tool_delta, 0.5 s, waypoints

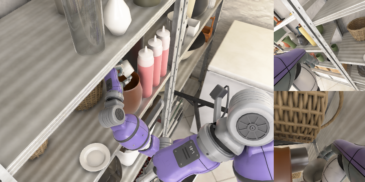R -57 673 704, 52 25 82, -56 -62 54, 59, tips 15 10 124, 24 86 126, 7 82 125, -10 43 56. L 62 494 201, 0 100 0, 97 0 26, 96, tips 15 12 123, 21 -106 124, 4 -106 125, -13 -107 122. Camera 2024, -1 75 66, 100 1 0

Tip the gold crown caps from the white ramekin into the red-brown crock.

R500497492502506502486t500514499i499494500m500493499r500499500 L500500500
